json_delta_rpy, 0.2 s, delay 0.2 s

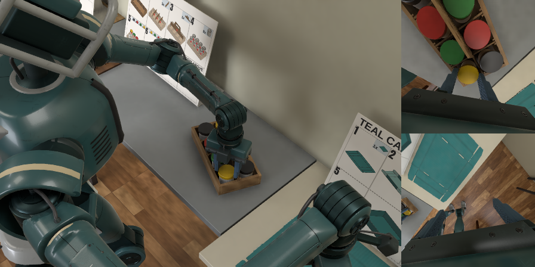R 500 -344 343, 0 0 -100, 0 -100 0, 110. L 416 129 64, 0 1 -100, 86 -50 0, 46. Base. Camera 269 -727 1124, 6 68 -73, 100 -8 1

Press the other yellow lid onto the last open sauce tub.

{"left": {"position": {"x": -0.5, "y": 0.7, "z": 0.5}, "grip": 0.35}}
